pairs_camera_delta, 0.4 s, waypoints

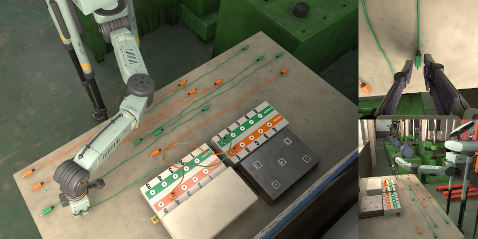R -330 294 942, -19 59 79, 48 76 -45, 21. Base. Camera 1009, 1 -52 -86

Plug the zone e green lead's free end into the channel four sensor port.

position x=+0 y=+13 z=+20 rotation rx=+0.1 ry=+0.2 rz=+0.2 | base forward=+0 left=+0 turn_left=+0.0
